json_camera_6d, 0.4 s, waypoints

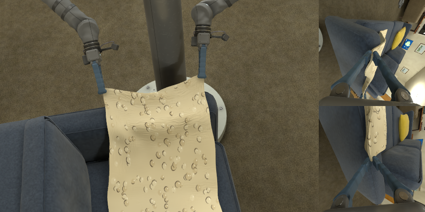R -226 -60 1901, 23 97 2, 1 2 -100, 3. L 168 -121 1903, -3 100 -1, 0 -1 -100, 2. Camera 2091, -9 -60 -79
{"right": {"position": [-0.226, -0.060, 1.901], "rotation": [0.974, -0.227, 0.005, 0.008, 0.015, -1.000], "gripper": 0.003}, "left": {"position": [0.168, -0.121, 1.903], "rotation": [1.000, 0.030, 0.004, 0.004, -0.005, -1.000], "gripper": 0.002}}

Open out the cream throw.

{"right": {"position": [-0.234, -0.096, 1.990], "rotation": [0.975, -0.221, 0.002, 0.007, 0.023, -1.000], "gripper": 0.005}, "left": {"position": [0.158, -0.156, 1.992], "rotation": [0.992, 0.120, 0.028, 0.019, 0.074, -0.997], "gripper": 0.000}}
